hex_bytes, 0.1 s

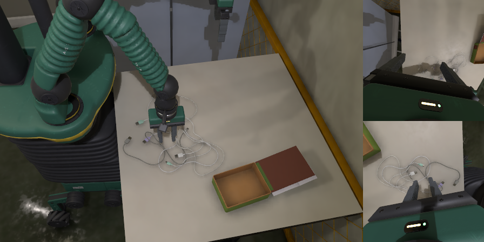R -35 925 599, -1 100 0, -99 -1 -14, 33. L 145 706 923, 0 100 0, 6 0 -100, 110. Base. Camera 1809, 1 81 59, 100 -2 0

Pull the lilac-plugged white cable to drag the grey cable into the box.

8078028887FB8068D9B41800800800800800800000800800800
